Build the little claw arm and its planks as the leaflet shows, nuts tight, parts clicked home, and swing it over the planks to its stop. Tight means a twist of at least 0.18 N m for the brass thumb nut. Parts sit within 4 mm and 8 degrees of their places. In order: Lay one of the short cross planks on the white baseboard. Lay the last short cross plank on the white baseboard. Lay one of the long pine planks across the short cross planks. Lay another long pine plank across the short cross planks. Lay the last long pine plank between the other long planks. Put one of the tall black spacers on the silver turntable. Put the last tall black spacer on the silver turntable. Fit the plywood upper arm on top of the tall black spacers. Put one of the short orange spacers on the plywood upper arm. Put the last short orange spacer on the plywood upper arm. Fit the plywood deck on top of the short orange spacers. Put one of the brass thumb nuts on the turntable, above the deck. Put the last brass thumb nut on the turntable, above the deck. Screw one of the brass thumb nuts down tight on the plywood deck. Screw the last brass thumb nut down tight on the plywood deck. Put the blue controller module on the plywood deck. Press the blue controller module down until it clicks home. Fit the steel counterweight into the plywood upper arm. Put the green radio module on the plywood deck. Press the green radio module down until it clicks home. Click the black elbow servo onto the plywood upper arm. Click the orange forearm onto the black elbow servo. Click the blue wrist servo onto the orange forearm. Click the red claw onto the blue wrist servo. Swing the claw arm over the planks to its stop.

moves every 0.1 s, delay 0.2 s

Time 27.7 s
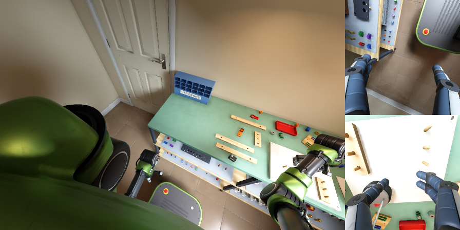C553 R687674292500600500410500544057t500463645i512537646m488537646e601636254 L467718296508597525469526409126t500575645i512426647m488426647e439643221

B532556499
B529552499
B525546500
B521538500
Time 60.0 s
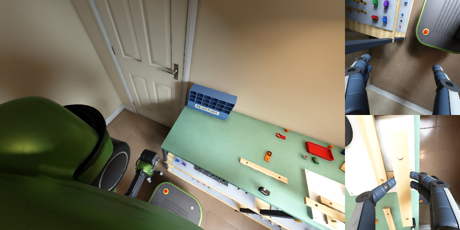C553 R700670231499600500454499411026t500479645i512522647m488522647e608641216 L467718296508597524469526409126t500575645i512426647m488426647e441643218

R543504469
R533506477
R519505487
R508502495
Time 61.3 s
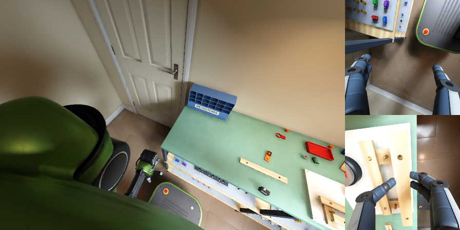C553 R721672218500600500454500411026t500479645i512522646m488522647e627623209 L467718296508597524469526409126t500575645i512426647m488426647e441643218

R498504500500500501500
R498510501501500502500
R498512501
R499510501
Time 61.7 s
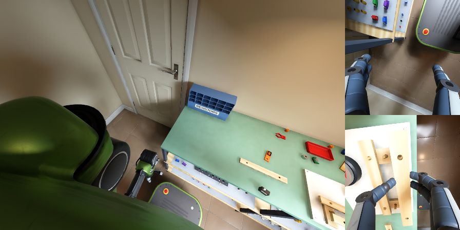C553 R721674218499600500454499411026t500479645i512522646m488522647e627623209 L467718296508597524469526409126t500575645i512426647m488426647e441643218

R499505500
hold
hold
hold
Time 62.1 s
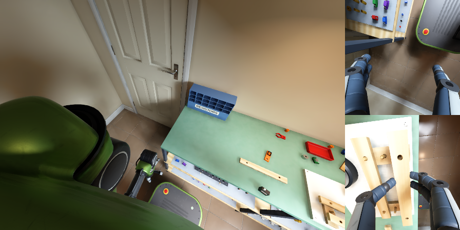C553 R721677218498600501454500411026t500479645i512522646m488522647e628622209 L467718296508597524469526409126t500575645i512426647m488426647e441643218

R499499499
R499500499
R500501499499500499500
R500502499
R499504500
R498505500
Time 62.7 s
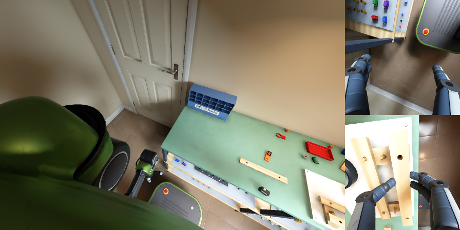C553 R721677218498600500454499411026t500479645i512522646m488522647e628622209 L467718296508597524469526409126t500575645i512426647m488426647e441643218

R498506500
R499506500
R499506500
R499505500
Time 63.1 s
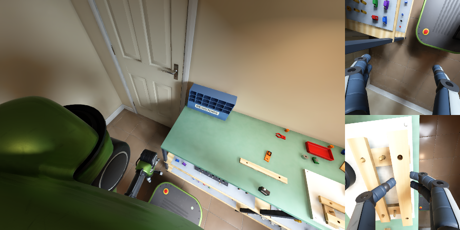C553 R721679218498600500454499411026t500478645i512522646m488522647e627623209 L467718296508597524469526409126t500575645i512426647m488426647e441643218

R499505500t500516494
R499506500
R499505500
R499503499
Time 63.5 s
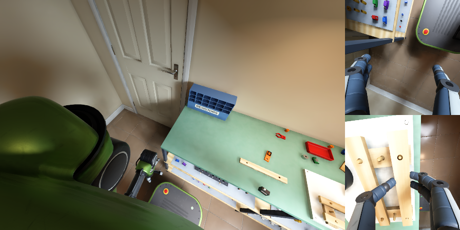C553 R721682218498600500454499411026t500478645i512522646m488522647e628622209 L467718296508597524469526409126t500575645i512426647m488426647e441643218

hold
hold
Rt500513496i500489496m500489496
Rt500504499i500496499m500496499
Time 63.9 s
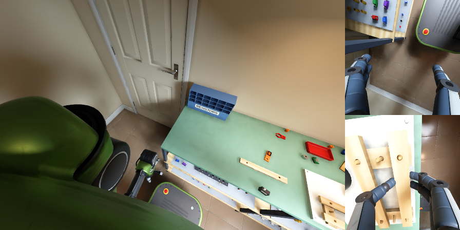C553 R721683218499600500454499411027t500477645i512521646m488522646e628622209 L467718296508597524469526409126t500575645i512426647m488426647e441643218

Rt500499500i500501500m500501500
Rt500498500i500502500m500502500
R498501500t500497500i500503500m500503500
Rt500496500i500504500m500504500
Rt500495500i500505500m500505500
Rt500497500
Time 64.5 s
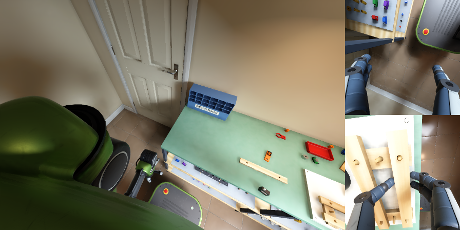C553 R721684218498600500454499411034t500474645i512524646m488525647e627623209 L467718296508597524469526409126t500575645i512426647m488426647e440643218

hold
hold
R499496500t500495500i500505500m500505500
R496484502
R491470507
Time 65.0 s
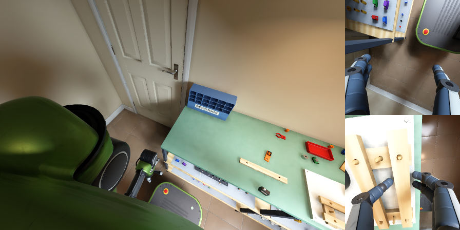C553 R721683218498600500454499411042t500470645i512529646m488529647e628623209 L467718296508597524469526409126t500575645i512426647m488426647e441643218

R478465518
R464468530
R453479540
R448487544
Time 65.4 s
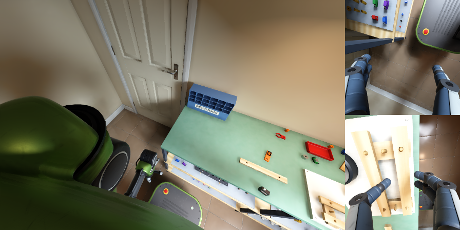C553 R715674223499600500454499411049t500466645i512533646m488533647e622629212 L467718296508597525469526409126t500575645i512426647m488426647e441643218

R447494546
R447497546
R447499546
R446500546
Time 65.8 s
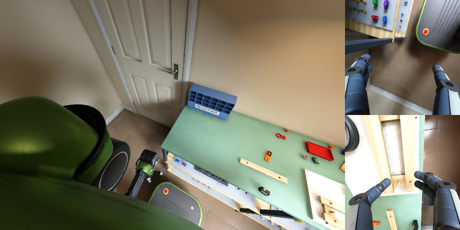C553 R700670236499600500454499411049t500466645i512533646m488533647e612638216 L467718296508597524469526409126t500575645i512426647m488426647e441643218

R446500546501499500500
R446499546
R447499546
R447499546
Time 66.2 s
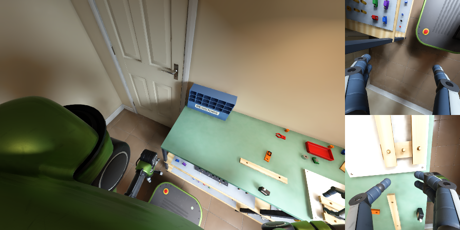C553 R682670252500600500454500411049t500466645i512533646m488533647e598647222 L467718296508597524469526409126t500575645i512426647m488426647e441643218

R447499545
R447499545
R447500545
R447501546
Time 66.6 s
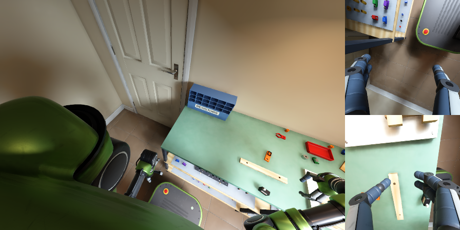C553 R662670270500600500454500411049t500466645i512533646m488533647e582653226 L467718296508597524469526409126t500575645i512426647m488426647e441643218

R448506545
R451512542
R463521530
R478526518
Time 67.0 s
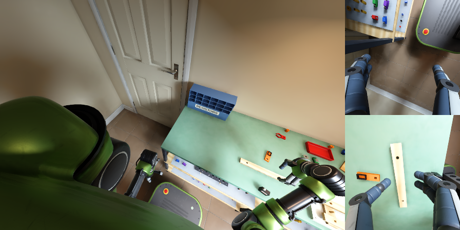C553 R644672285499600500454500411049t500466645i512533646m488533647e573655227 L467718296508597524469526409126t500575645i512426647m488426647e441643218

R490521507
hold
R499503500
hold
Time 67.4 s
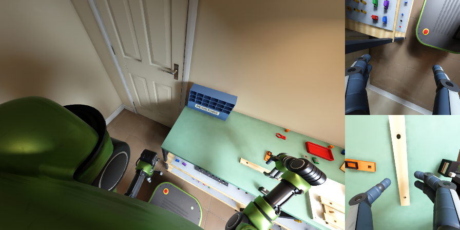C553 R639679290499600500454500411049t500466645i512533646m488533647e568656225 L467718296508597524469526409126t500575645i512426647m488426647e441643218

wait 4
R500499499
hold
hold
R500509500500500499500
R500518500
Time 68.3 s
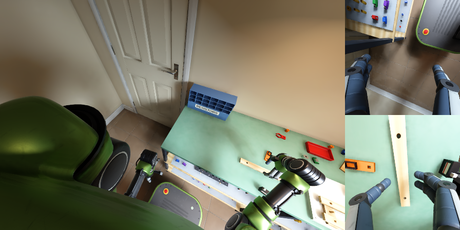C553 R639679290499600500454500411049t500466645i512533646m488533647e568656225 L467718296508597524469526409126t500575645i512426647m488426647e441643218

R499523500
R499521499500500499500
R499517499
R500513499
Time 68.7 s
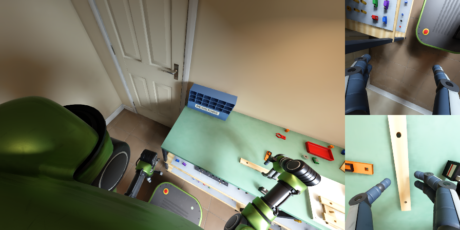C553 R639685290500600500454500411049t500466645i512533646m488533647e566657224 L467718296508597524469526409126t500575645i512426647m488426647e441643218

hold
R500503500
hold
Rt500504500i500496500m500496500
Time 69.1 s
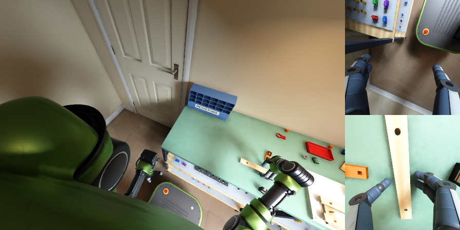C553 R639690290500600500454500411049t500466645i512533646m488533647e565657223 L467718296508597524469526409126t500575645i512426647m488426647e441643218

Rm500495500
Rt500504500i500496500m500495500
Rt500504500i500496500m500495500
Rt500504500i500496500m500495500
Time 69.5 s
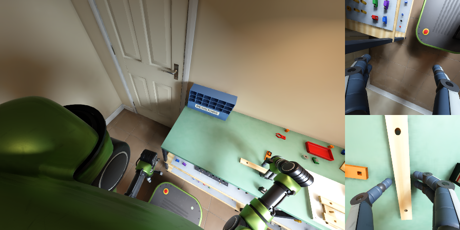C553 R639690290500600500454500411043t500470645i512529646m488530647e565657223 L467718296508597524469526409126t500575645i512426647m488426647e441643218

Rt500504500i500496500m500495500
Rt500504500i500496500m500495500
Rt500504500i500496500m500495500
Rt500504500i500496500m500495500
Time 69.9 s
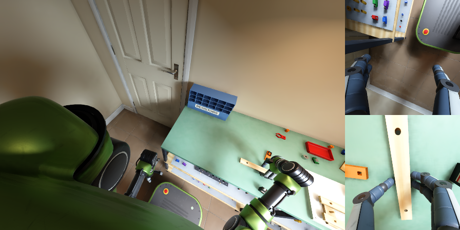C553 R639690290500600500454500411033t500474645i512525646m488524647e565657223 L467718296508597524469526409126t500575645i512426647m488426647e441643218

Rt500504501i500496501m500495500
Rt500499500i500501500m500499499
Rt500506498i500496499m500494498
Rt500513495i500490497m500489497
Rt500519493i500486496m500486496
hold
